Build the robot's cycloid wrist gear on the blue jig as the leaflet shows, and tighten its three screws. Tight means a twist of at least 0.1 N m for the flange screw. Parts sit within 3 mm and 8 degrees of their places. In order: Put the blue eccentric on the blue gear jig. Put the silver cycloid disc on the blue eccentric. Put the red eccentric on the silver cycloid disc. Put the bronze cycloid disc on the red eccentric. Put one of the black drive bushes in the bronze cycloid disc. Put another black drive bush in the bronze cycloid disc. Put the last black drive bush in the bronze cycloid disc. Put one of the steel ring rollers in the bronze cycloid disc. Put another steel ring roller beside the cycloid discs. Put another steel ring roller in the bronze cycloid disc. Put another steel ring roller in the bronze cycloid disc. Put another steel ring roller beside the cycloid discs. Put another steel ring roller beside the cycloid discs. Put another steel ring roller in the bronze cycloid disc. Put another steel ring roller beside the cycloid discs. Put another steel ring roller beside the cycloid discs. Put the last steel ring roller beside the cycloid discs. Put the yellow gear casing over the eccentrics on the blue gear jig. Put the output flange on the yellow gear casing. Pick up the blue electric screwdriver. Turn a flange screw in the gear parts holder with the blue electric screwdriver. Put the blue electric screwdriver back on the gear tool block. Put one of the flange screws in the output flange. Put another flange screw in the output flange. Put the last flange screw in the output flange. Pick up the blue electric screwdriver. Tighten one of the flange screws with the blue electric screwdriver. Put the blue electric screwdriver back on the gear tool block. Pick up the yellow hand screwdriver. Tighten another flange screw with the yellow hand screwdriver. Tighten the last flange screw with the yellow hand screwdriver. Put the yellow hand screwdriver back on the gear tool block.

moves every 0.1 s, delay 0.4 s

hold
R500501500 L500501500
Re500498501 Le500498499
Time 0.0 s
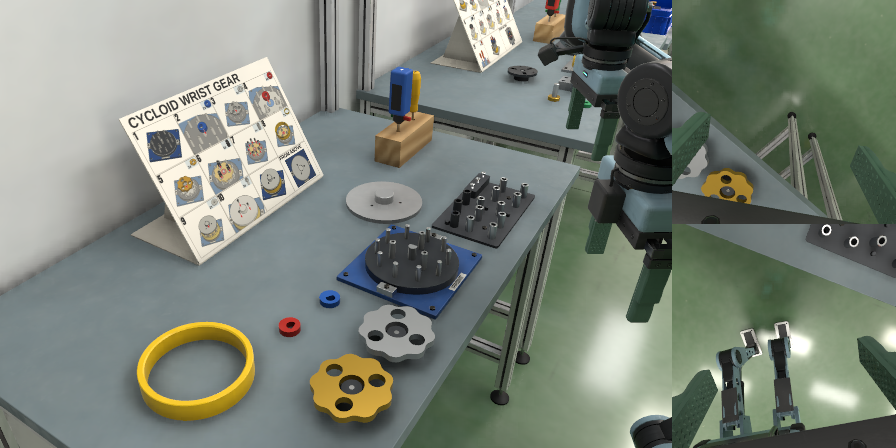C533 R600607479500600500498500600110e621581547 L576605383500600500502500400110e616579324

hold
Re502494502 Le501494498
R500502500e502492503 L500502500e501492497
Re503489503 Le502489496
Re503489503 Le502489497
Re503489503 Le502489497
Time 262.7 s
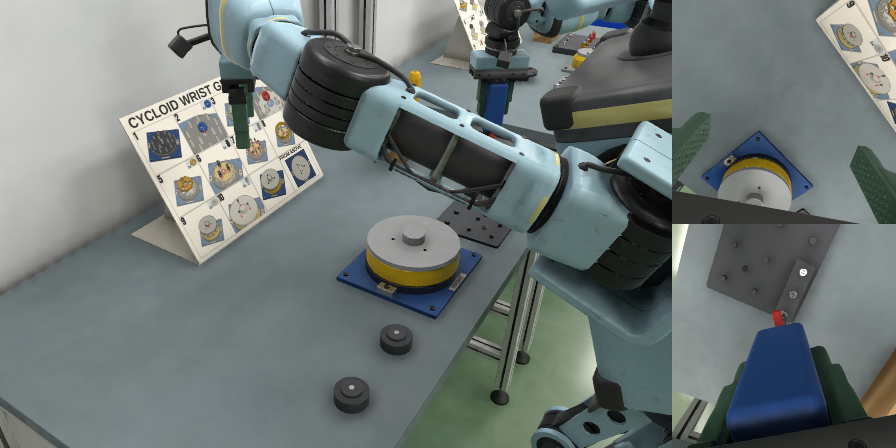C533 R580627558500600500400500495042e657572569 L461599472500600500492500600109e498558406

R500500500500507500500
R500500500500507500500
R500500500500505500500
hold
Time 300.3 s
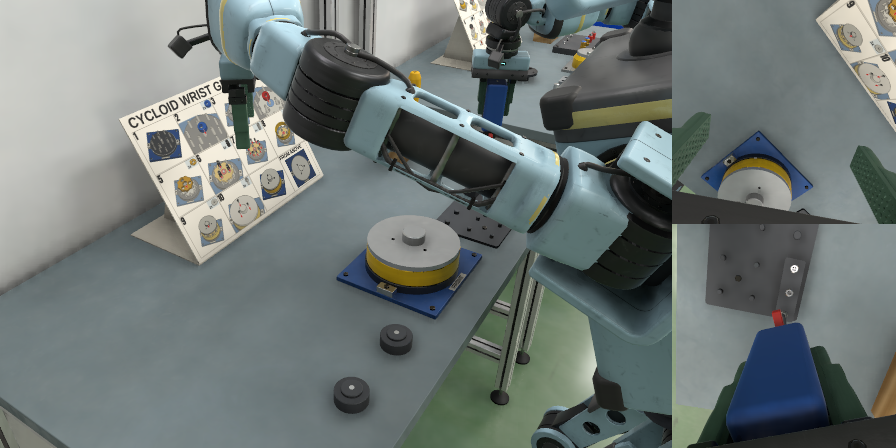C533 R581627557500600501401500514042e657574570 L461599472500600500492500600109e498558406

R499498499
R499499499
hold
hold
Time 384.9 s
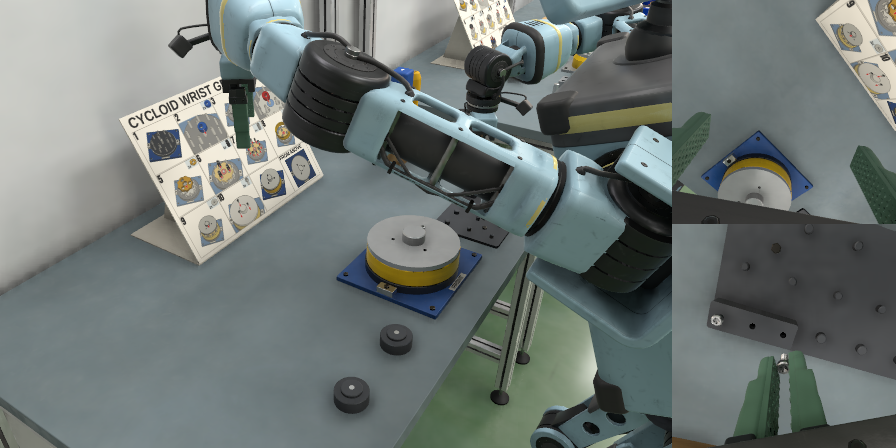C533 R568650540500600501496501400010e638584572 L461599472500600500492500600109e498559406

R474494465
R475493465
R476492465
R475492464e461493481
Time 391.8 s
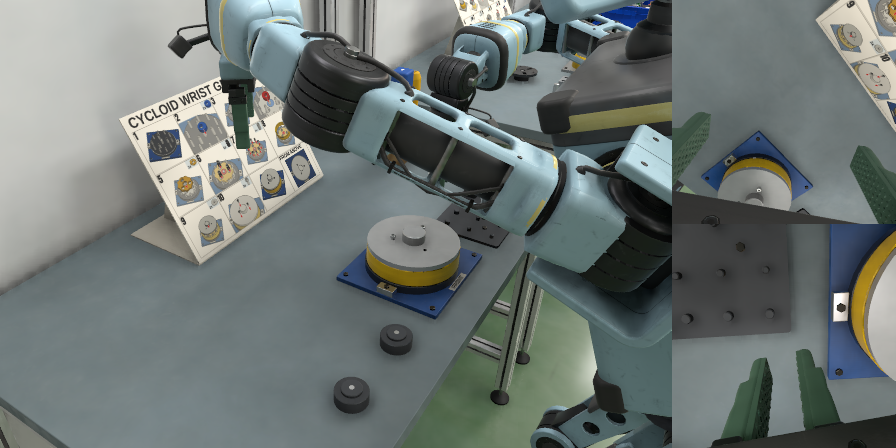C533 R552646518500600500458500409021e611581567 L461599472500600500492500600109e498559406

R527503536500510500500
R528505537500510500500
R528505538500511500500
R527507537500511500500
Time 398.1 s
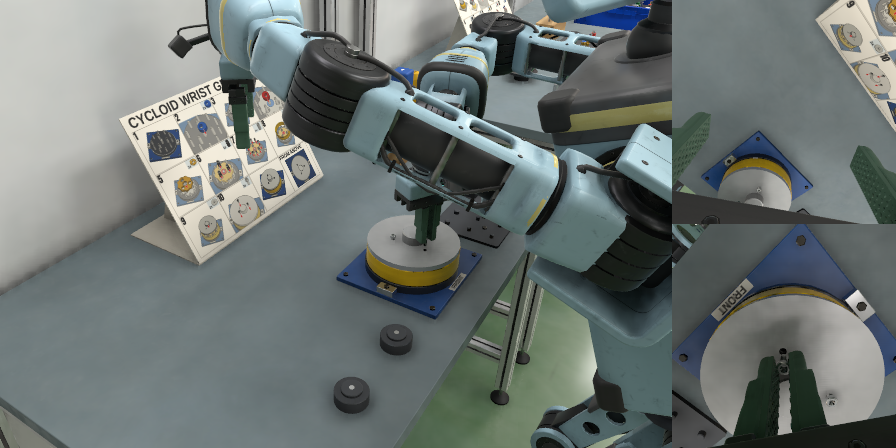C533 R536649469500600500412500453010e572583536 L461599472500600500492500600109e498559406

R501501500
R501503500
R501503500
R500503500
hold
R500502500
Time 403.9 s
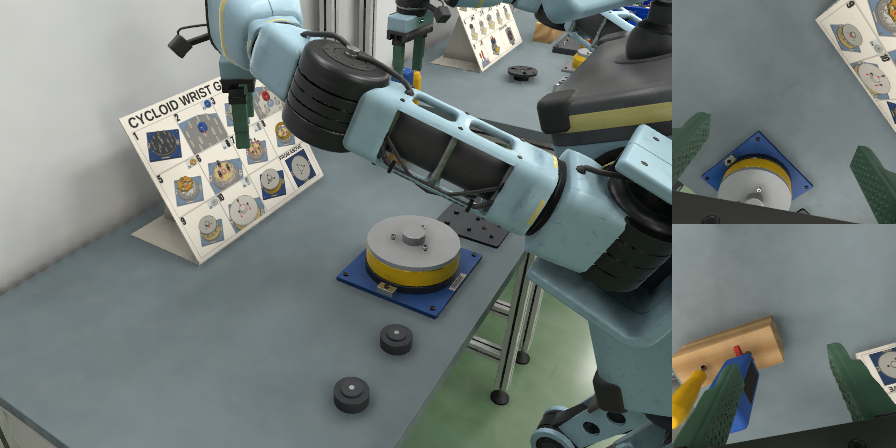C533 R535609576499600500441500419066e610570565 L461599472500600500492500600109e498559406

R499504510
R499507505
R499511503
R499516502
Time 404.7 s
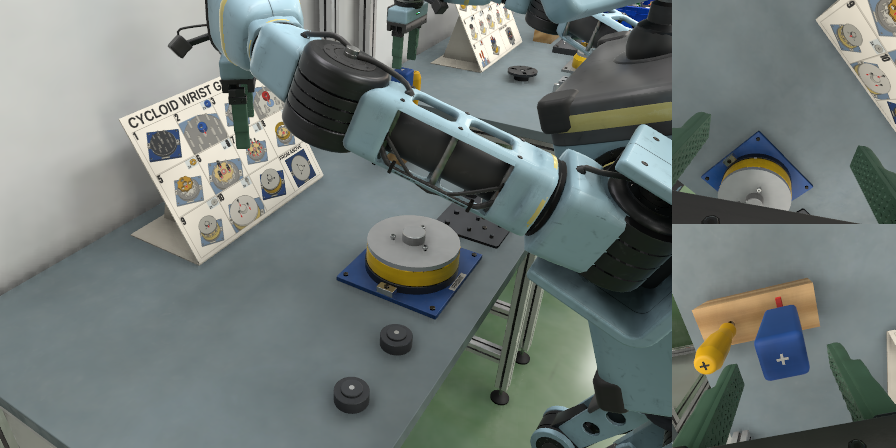C533 R535613594498600501449500414066e606572564 L461599472500600500492500600109e498559406

R499523500
R499518500
R500513500
R500509501
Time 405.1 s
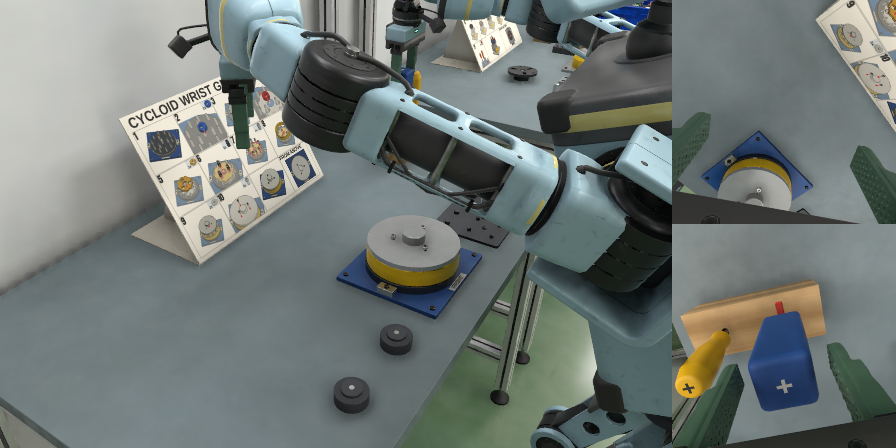C533 R535624594498600501449500414066e607578565 L461599472500600500492500600109e498559406

R500506501
hold
hold
hold
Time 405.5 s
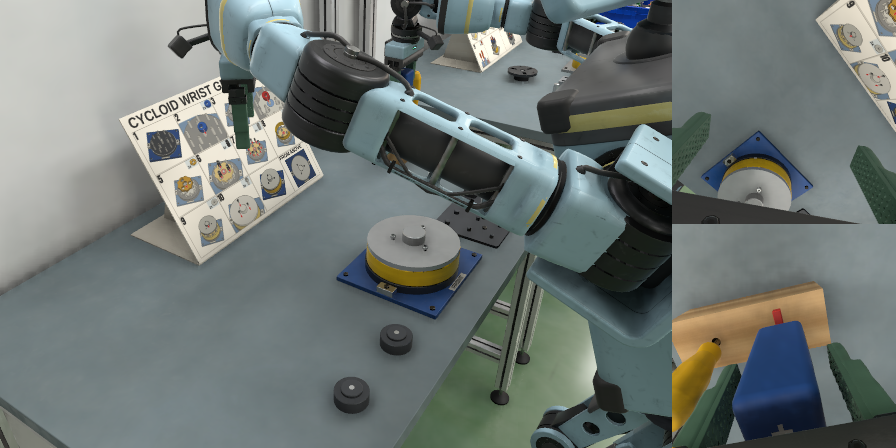C533 R535631594498600501449500414066e607581565 L461599472500600500492500600109e498559406

R498501500500500500460
R498502501500500500460
R498502501500500500460
R500501500500500500460
R500500500500500500490
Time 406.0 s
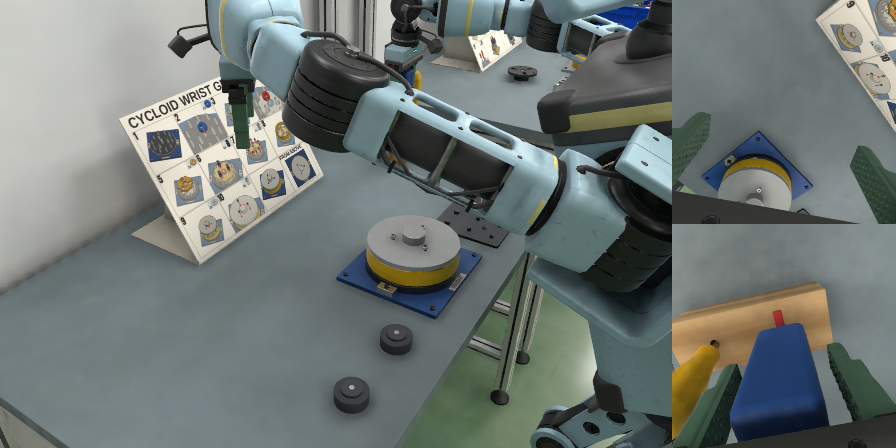C533 R535632595498600501449500414066e607581565 L461599472500600500492500600109e498559406

R500500500500500500490
R500500500500500500490
hold
hold
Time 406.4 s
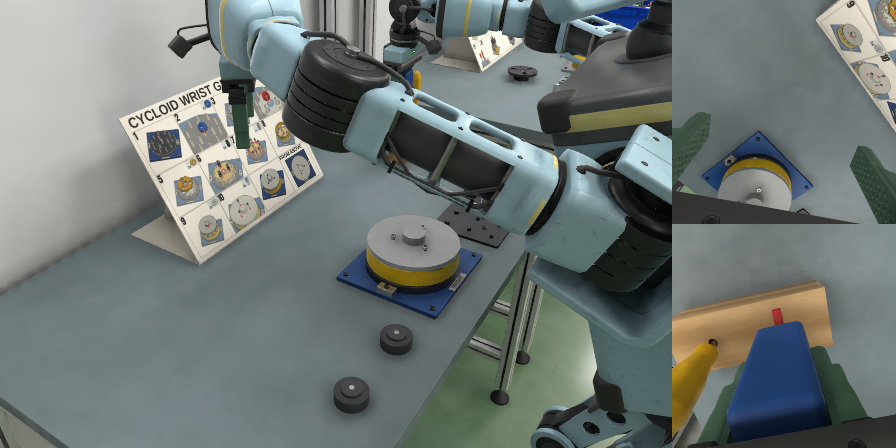C533 R534633595498600501449500414042e606581565 L461599472500600500492500600109e498559406

R500497500
R500492500
R501486500
R501481499
R501476499
R500473498
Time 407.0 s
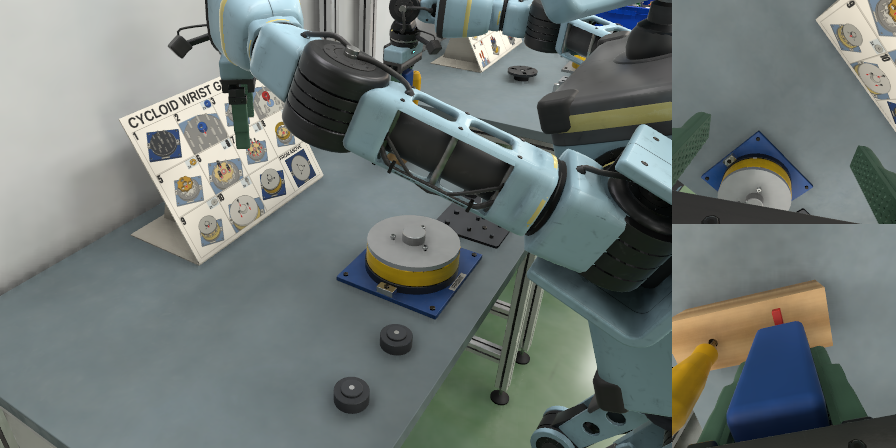C533 R534633595498600501449500414042e606581565 L461599472500600500492500600109e498559406

R500472498
R500473499
R500473500
R500475499
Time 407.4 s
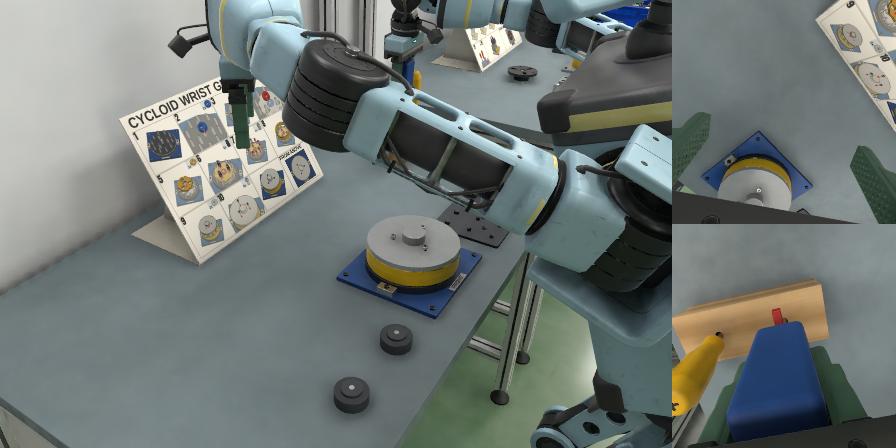C533 R534624595498600502449500414042e606577564 L461599472500600500492500600109e498559406

R501479494
R502484488
R502491483
R501497478e511496503
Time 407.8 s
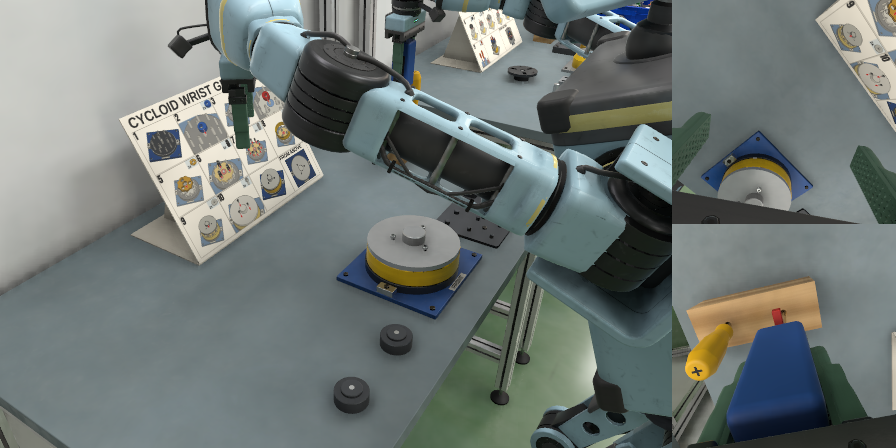C533 R534613595498600501449500414042e604572563 L461599472500600500492500600109e498559406

R501499468
R500499459
R501500455499501499500
R500498455
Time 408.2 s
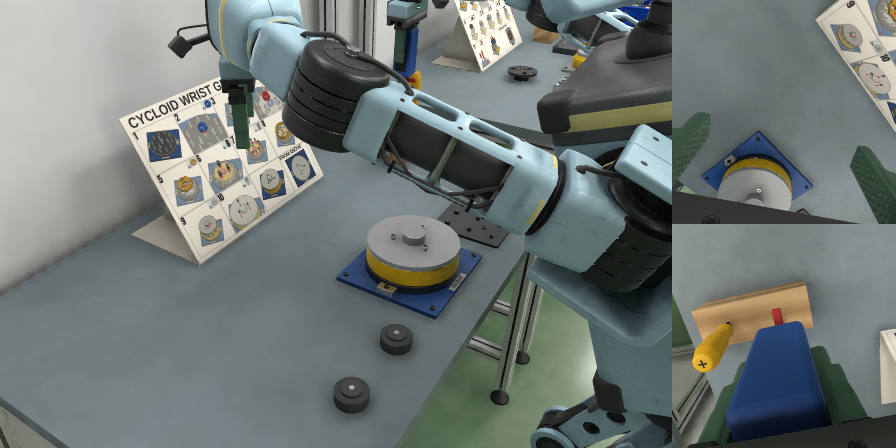C533 R535607589498600502449500414042e608570564 L461599472501600500492500600109e498559406

R500497455
R500498455
R500499455
R499501455499501499500e495495497
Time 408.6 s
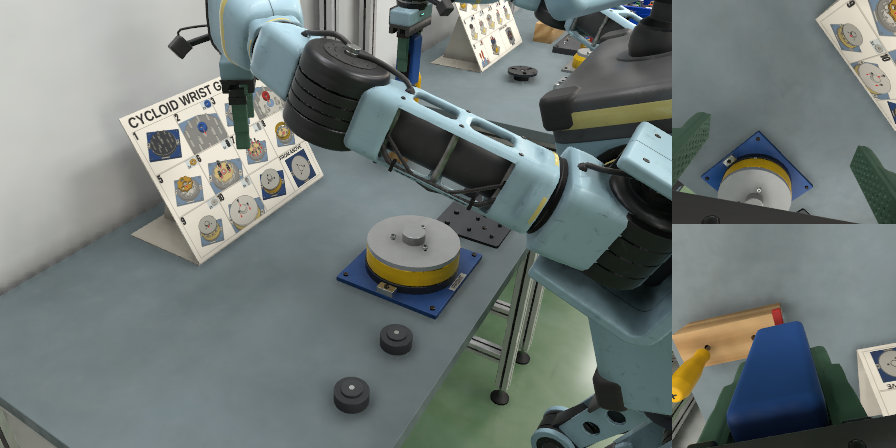C533 R535607571499600502448501415042e611569565 L461599472500600500492500600109e498558406

R499501456
R500499456
R500495455
R501499455
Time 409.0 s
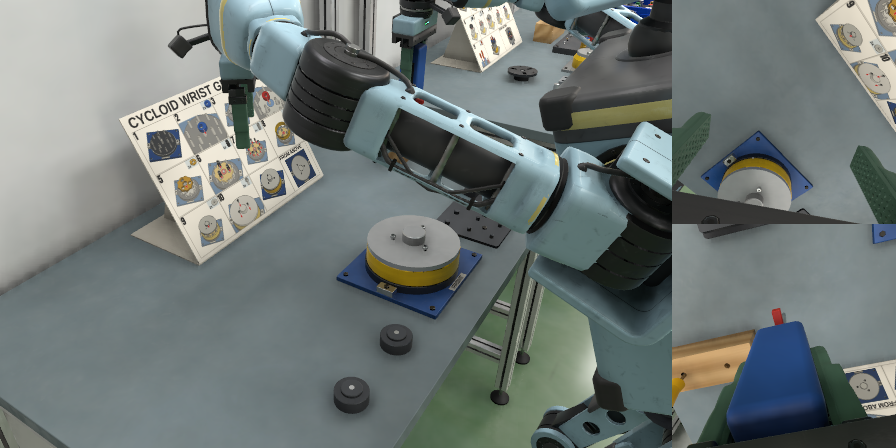C533 R535607552499600501448500415042e610568564 L461599472500600500492500600109e498559406

R500499455
R500499456499501500500
R500500456
R500500456
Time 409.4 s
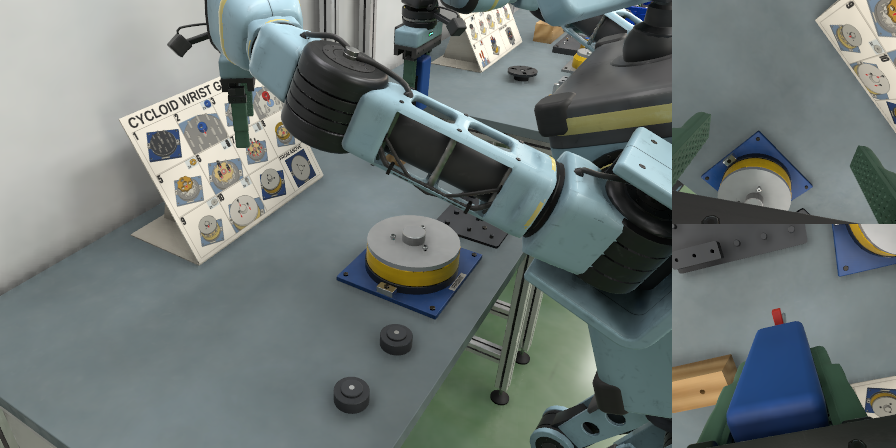C533 R536607533499600501447501415042e605566562 L461599472500600500492500600109e497559406

R500500456
R500500457
R502500456
R503500456
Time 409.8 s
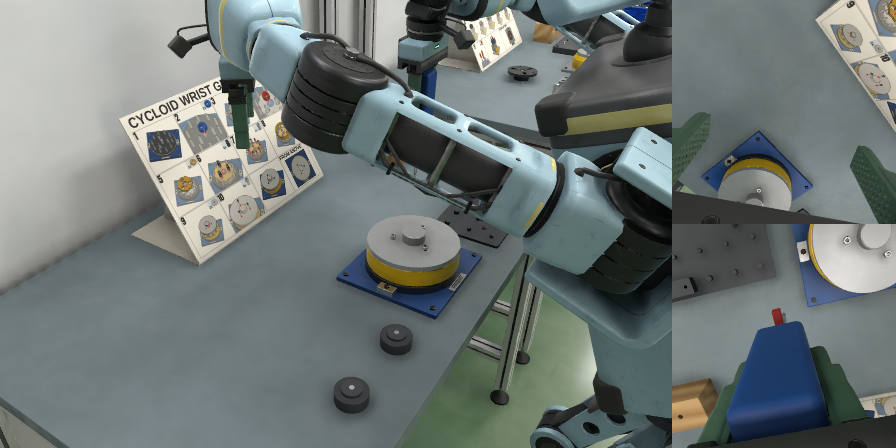C533 R536607513500600500446500416042e597564557 L461599472500600500492500600109e497559406

R502501464e483492482
R500502475
R500505487
R500510497
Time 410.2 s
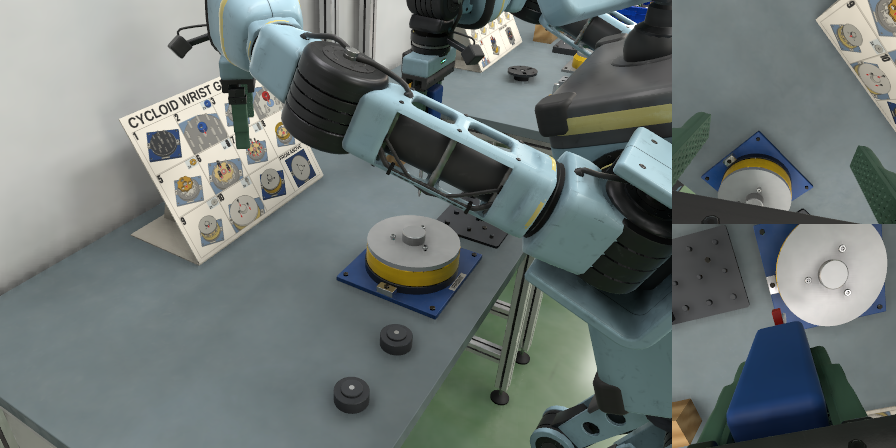C533 R536608494500600500446500416042e588562549 L461599472500600500492500600109e497559406

R500510501
R500508501
R500505500
R500503500
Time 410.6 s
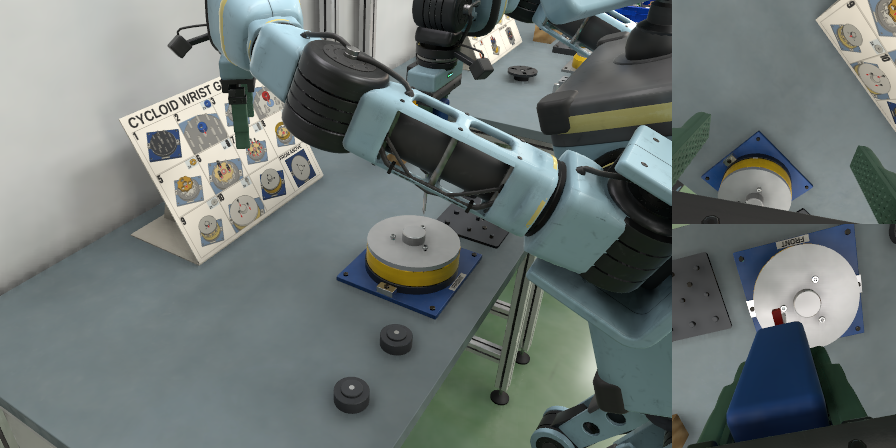C533 R537610485500600500446500416042e585561546 L461599472501600500492500600109e498559406

hold
R500500500
hold
hold
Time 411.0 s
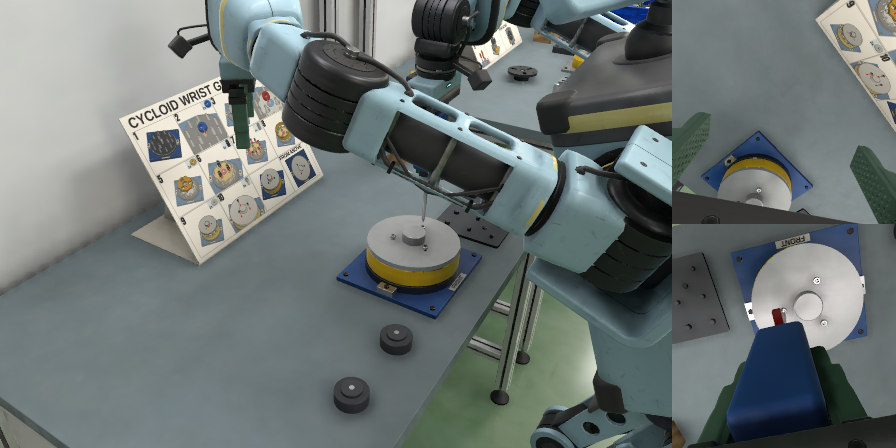C533 R537613485500600500446500416042e584563546 L461599472500600500492500600109e498559406

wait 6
R501498500
hold
hold
hold
hold
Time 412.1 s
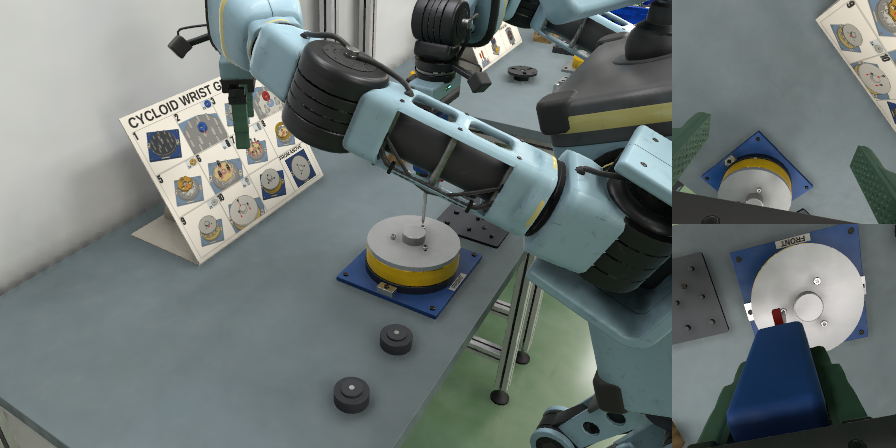C533 R537614485500600500446500416042e584563546 L461599472500600500492500600109e498559406

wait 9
R500500500
R500501500
R500501500
R500501500
R500501500
R500501500
R500501500
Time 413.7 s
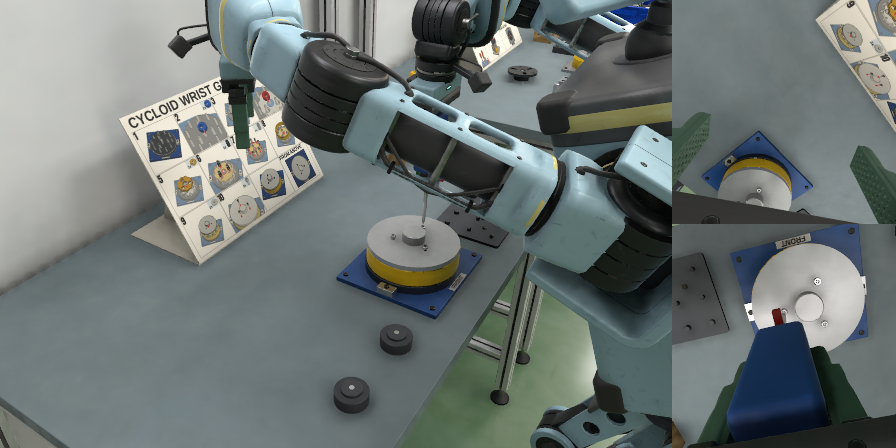C533 R537614485500600500446500416042e584563546 L461599472500600500492500600109e498559406

R500501500
R500501500
hold
R500501500
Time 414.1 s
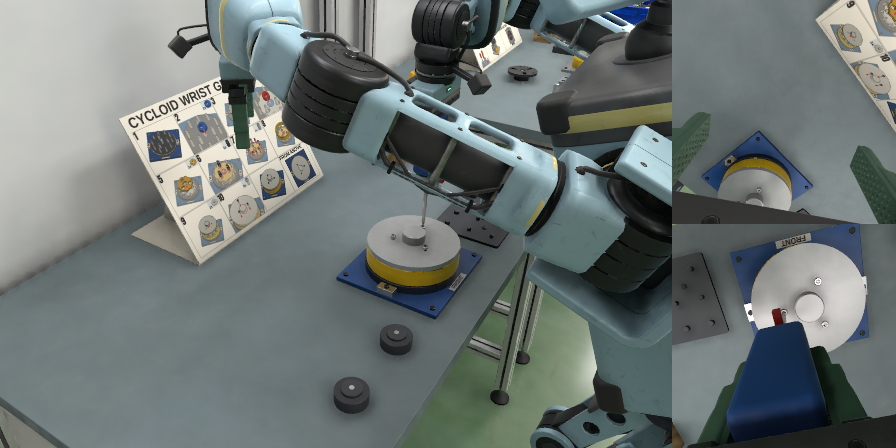C533 R537615485500600500446500416042e584564546 L461599472500600500492500600109e498559406

hold
R501501500
hold
R500501500
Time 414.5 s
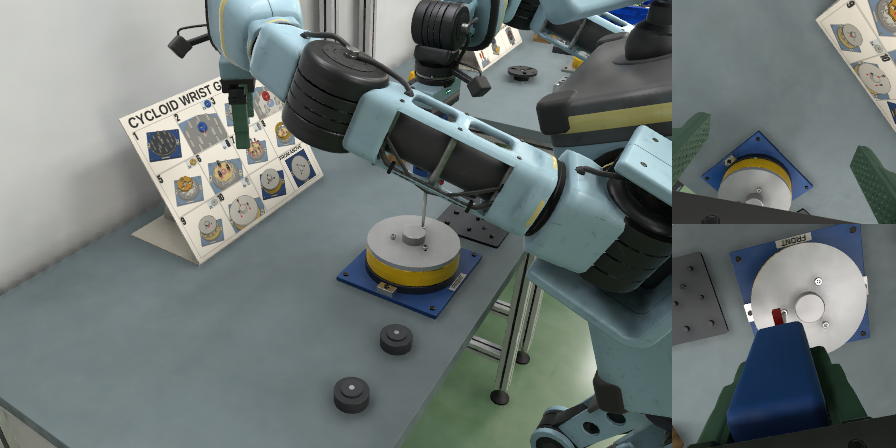C533 R537616485500600500446500416042e584564546 L461599472500600500492500600109e498559406

hold
hold
hold
R500499500
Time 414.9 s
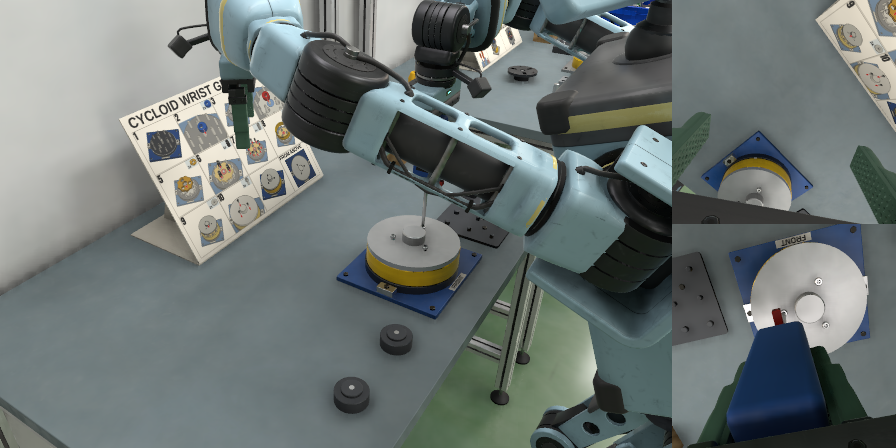C533 R537616485499600500446500416042e584564547 L461599472500600500492500600109e498559406

hold
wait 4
R500500500
hold
R500501500
